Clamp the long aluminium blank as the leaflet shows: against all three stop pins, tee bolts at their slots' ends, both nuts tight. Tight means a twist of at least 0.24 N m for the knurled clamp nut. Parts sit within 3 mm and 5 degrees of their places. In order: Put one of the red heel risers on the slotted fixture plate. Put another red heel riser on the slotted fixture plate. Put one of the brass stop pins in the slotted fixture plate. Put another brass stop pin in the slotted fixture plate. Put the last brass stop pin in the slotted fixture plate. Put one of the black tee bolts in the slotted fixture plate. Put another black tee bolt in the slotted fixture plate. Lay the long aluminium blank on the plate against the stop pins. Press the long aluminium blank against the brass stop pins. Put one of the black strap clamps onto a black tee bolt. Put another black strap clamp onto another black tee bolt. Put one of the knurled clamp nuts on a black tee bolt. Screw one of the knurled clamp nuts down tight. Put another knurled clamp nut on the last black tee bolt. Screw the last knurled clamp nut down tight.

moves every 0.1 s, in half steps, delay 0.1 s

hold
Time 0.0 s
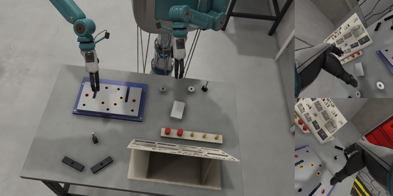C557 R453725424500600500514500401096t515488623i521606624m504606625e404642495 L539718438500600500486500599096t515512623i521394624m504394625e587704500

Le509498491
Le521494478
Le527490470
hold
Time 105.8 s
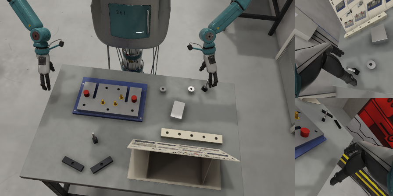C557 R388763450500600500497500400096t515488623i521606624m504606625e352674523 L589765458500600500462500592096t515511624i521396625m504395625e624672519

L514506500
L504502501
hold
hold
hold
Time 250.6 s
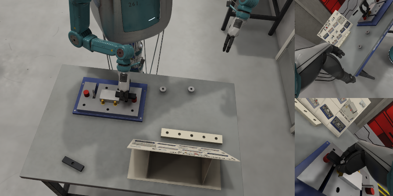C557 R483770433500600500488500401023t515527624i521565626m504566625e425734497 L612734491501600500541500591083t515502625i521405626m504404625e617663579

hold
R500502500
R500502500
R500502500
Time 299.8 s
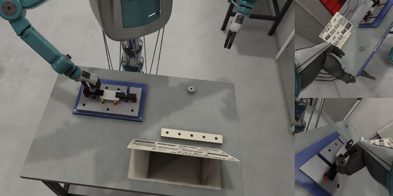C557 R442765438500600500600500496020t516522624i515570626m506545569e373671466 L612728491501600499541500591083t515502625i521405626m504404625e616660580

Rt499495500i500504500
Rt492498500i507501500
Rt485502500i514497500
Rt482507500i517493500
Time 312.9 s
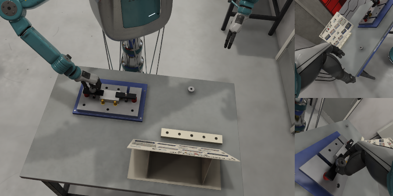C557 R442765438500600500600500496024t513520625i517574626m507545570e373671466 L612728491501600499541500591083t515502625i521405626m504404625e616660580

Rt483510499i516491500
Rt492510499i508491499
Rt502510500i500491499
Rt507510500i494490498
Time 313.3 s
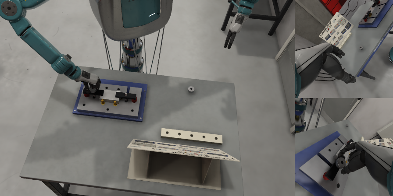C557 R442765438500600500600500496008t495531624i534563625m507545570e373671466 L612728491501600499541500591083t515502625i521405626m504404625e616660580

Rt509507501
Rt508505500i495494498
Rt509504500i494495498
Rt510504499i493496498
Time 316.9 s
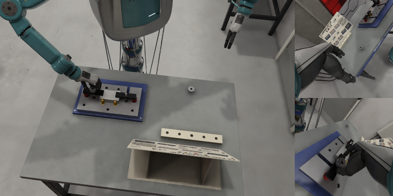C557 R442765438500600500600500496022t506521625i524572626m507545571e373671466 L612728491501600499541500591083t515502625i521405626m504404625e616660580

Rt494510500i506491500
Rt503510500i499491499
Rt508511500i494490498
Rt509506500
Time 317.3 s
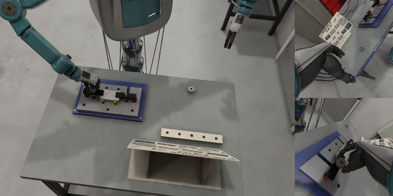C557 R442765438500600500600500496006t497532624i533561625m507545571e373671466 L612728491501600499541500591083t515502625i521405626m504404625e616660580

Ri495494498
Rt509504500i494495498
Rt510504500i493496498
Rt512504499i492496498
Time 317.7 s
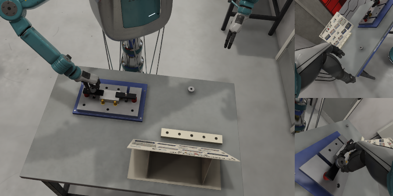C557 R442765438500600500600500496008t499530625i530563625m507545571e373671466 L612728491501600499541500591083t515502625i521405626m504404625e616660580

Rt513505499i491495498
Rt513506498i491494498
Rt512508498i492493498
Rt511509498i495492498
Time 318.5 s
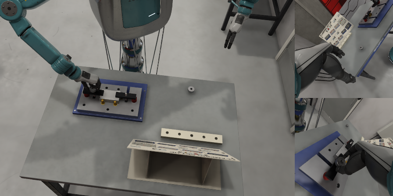C557 R442765438500600500600500496021t516521625i514571626m507545571e373671466 L612728491501600499541500591083t515502625i521405626m504404625e616660580

Rt489500499i510500499
Rt482506500i517495500
Rt482509499i517491500
Rt489510499i509491500
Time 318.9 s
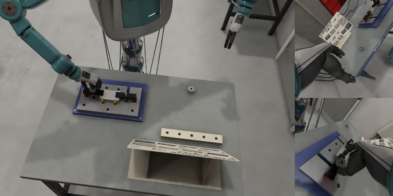C557 R442765438500600500600500496020t502522625i529571625m507545571e373671466 L612728491501600499541500591083t515502625i521405626m504404625e616660580

Rt499510500i501491499
Rt506510501i495490499
Rt508510500i494491498
Rt508506500i495494498
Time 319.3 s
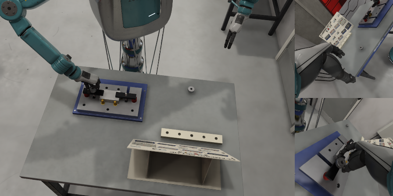C557 R442765438500600500600500496006t497532625i533561625m507545571e373671466 L612728491501600499541500591083t515502625i521405626m504404625e616660580

Rt509504500i495495498
Rt510503500i493496498
Rt511503499i492496498
Rt512504499i491496498
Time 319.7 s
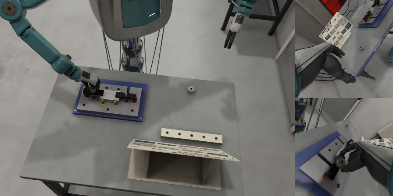C557 R442765438500600500600500496010t500529625i529564625m507545571e373671466 L612728491501600499541500591083t515502625i521405626m504404625e616660580

Rt513506498i491495498
Rt513507498i492494498
Rt512509498i494493498
Rt509510498
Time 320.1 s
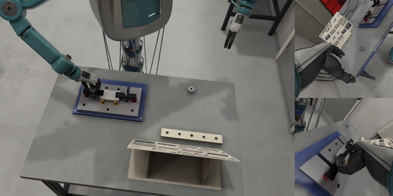C557 R442765438500600500600500496017t511524625i518568625m507545571e373671466 L612728491501600499541500591083t515502625i521405626m504404625e616660580

Rt504499499i497503500
Rt502496499i498505500
Rt500496500i500505500
Rt492499500i507502500
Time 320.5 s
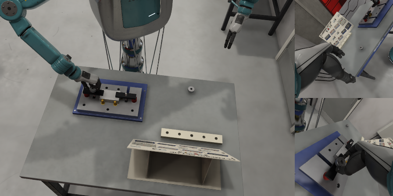C557 R442765438500600500600500496022t516521624i514572625m507545571e373671466 L612728491501600499541500591083t515502625i521405626m504404625e616660580

Rt484503500i515497500
Rt480509500i518492500
Rt486510500i512491500
Rt496510500i504491500
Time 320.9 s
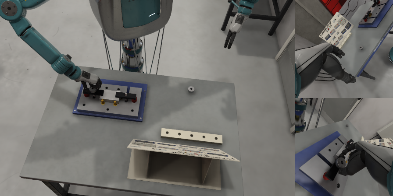C557 R442765438500600500600500496017t497524625i532568626m507545571e373671466 L612728491501600499541500591083t515502625i521405626m504404625e616660580

Rt504511500i497491499
Rt508511500i494490498
Rt508506500i495493498
Rt509504500i495494498
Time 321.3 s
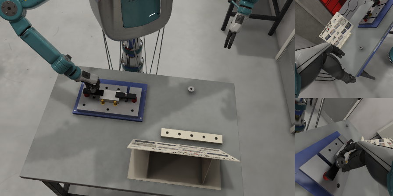C557 R442765438500600500600500496005t497533625i532562626m507545571e373671466 L612728491501600499541500591083t515502625i521405626m504404625e616660580

Rt510503500i494495498
Rt511504500i493496498
Rt512504499i492496498
Rt513505498i491495497
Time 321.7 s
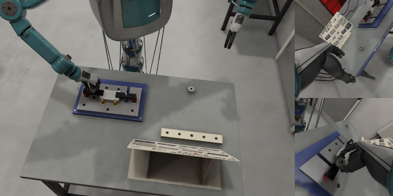C557 R442765438500600500600500496011t502528625i528565626m507545571e373671466 L612728491501600499541500591083t515502625i521405626m504404625e616660580

Rt513506498i491494498
Rt512508498i492493498
Rt510510498
Rt504500500i497501500
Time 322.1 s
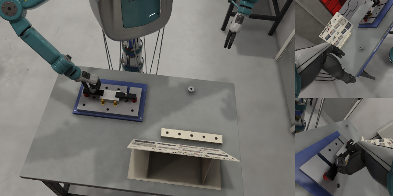C557 R442765438500600500600500496018t513524625i516569626m507545571e373671466 L612728491501600499541500591083t515502625i521405626m504404625e616660580

Rt502497499i499504500
Rt501496499i499505500
Rt496497500i504503500
Rt487501500i512499500
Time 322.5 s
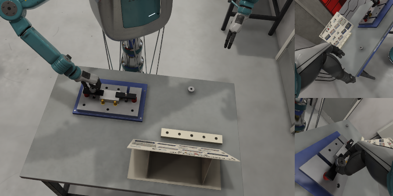C557 R442765438500600500600500496023t516520624i514573626m507545571e373671466 L612728491501600499541500591083t515502625i521405626m504404625e616660580

Rt481506500i518494500
Rt483510499i516491500
Rt492510499i508491499
Rt501510500i499491499
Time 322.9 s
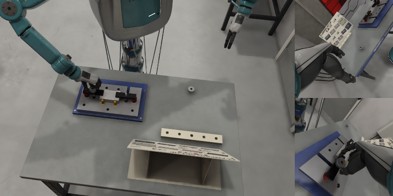C557 R442765438500600500600500496014t496526624i534566626m507545571e373671466 L612728491501600499541500591083t515502625i521405626m504404625e616660580

Rt507510500i494490498
Rt509507501i494493499
Rt508505501
Rt509504500i495495498
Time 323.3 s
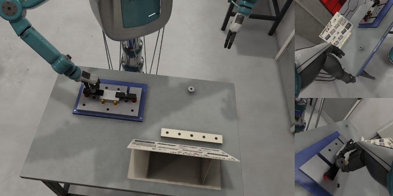C557 R442765438500600500600500496006t498532625i532562626m507545571e373671466 L612728491501600499541500591083t515502625i521405626m504404625e616660580

R500502500t510504500i494496498
Rt511504499i492496498
Rt513504499i491496498
Rt513506498i491495498
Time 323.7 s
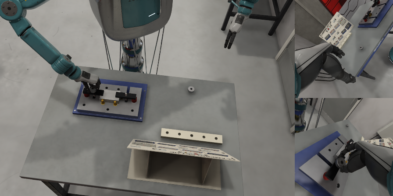C557 R442765438500600500600500496012t503527625i526565626m507545571e373671466 L612728491501600499541500591083t515502625i521405626m504404625e616660580

Rt513507498i492494498
Rt511509498i494493498
Rt506500500i495501500
Rt504498500i498503500
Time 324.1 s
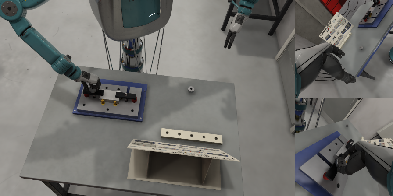C557 R442765438500600500600500496018t514524625i516569626m507545571e373671466 L612728491501600499541500591083t515502625i521405626m504404625e616660580

Rt503496500i499505500
Rt499497500i501504500
Rt490499500i508501500
Rt482504500i516496500
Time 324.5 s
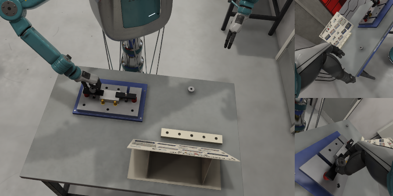C557 R442765438500600500600500496024t515520625i515574626m507545571e373671466 L612728491501600499541500591083t515502625i521405626m504404625e616660580

Rt481509499i518492500
Rt488510499i511491500
Rt498510499i503491499
Rt506510500i496490498
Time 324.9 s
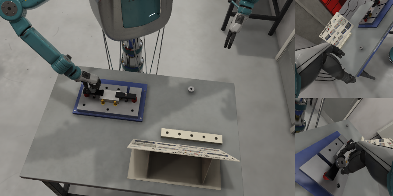C557 R442765438500600500600500496009t495530624i534564626m507545571e373671466 L612728491501600499541500591083t515502625i521405626m504404625e616660580

Rt508510500i494490498
Rt508505501i495494499
Rt508504500i494495498
Rt509504500i493495498
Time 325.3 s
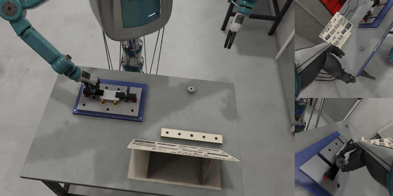C557 R442765438500600500600500496006t498531625i532562626m507545571e373671466 L612728491501600499541500591083t515502625i521405626m504404625e616660580

Rt511504499i493496498
Rt512504499i492496498
Rt513505498i491495497
Rt513507498i491494498
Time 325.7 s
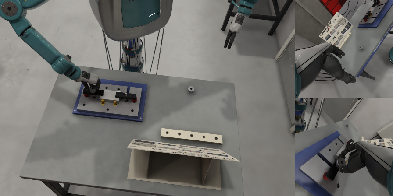C557 R442765438500600500600500496014t505527625i524567626m507545571e373671466 L612728491501600499541500591083t515502625i521405626m504404625e616660580

Rt512508498i493493498
hold
Rt504499500i497502500
Rt502496499i499505500
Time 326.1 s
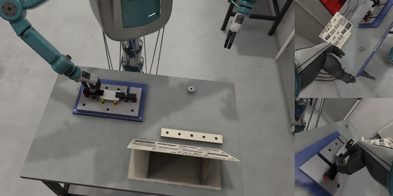C557 R442765438500600500600500496018t516523625i515569625m507545571e373671466 L612728491501600499541500591083t515502625i521405626m504404625e616660580

Rt500496500i499505500
Rt494498500i505503500
Rt485502500i513498500
Rt481507500i518493500
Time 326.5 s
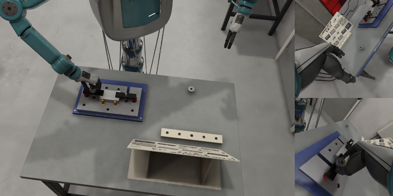C557 R442765438500600500600500496024t512520625i518574626m507545571e373671466 L612728491501600499541500591083t515502625i521405626m504404625e616660580

Rt484509499i515491500
Rt494510499i506491499
Rt503511500i498490499
Rt508511500i494490498
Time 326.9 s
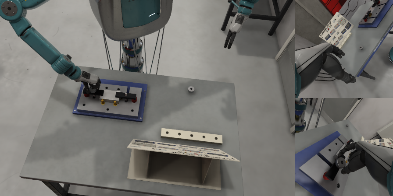C557 R442765438500600500600500496007t496531624i533562625m507545571e373671466 L612728491501600499541500591083t515502625i521405626m504404625e616660580

Rt509506501
Ri495494498
Rt509504500i494495498
Rt510504499i492496498
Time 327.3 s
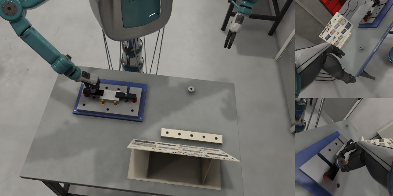C557 R442765438500600500600500496008t499531625i531563625m507545571e373671466 L612728491501600499541500591083t515502625i521405626m504404625e616660580

Rt512504499i491496498
Rt513505498i491495498
Rt513506498i492494498
Rt512508498i493493498
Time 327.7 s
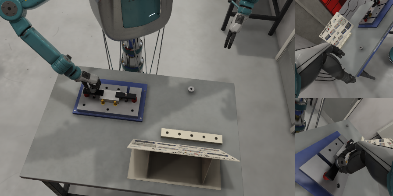C557 R442765438500600500600500496015t507526625i522568626m507545571e373671466 L612728491501600499541500591083t515502625i521405626m504404625e616660580

Rt510509498i495492498
Rt505500500i496501500
Rt503497500i498504500
Rt502496500i499505500
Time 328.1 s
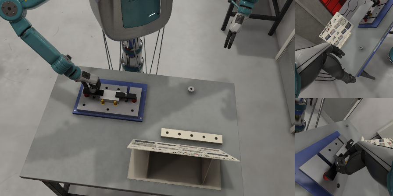C557 R442765438500600500600500496019t515523625i515570626m507545571e373671466 L612728491501600499541500591083t515502625i521405626m504404625e616660580

Rt497497500i502504500
Rt488500500i510500500
Rt482505500i517495500
Rt482509499i517491500
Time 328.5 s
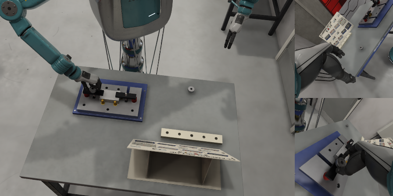C557 R442765438500600500600500496023t508520625i521573626m507545571e373671466 L612728491501600499541500591083t515502625i521405626m504404625e616660580

Rt490510499i509491500
Rt500510500i501491499
Rt506511500i495490498
Rt508510500i494491498
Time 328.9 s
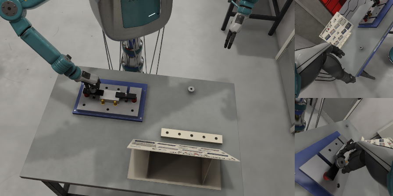C557 R442765438500600500600500496006t496531625i533562625m507545571e373671466 L612728491501600499541500591083t515502625i521405626m504404625e616660580

Rt509506500i495494498
Rt509504500i494494498
Rt510504500i493495498
Rt511504499i492495498
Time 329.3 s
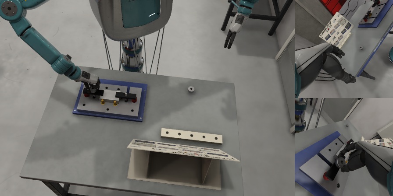C557 R442765438500600500600500496009t500530625i530564626m507545571e373671466 L612728491501600499541500591083t515502625i521405626m504404625e616660580

Rt512504499i491495498
Rt513506498i491494497
Rt512507498i492493498
Rt511509498i494492498
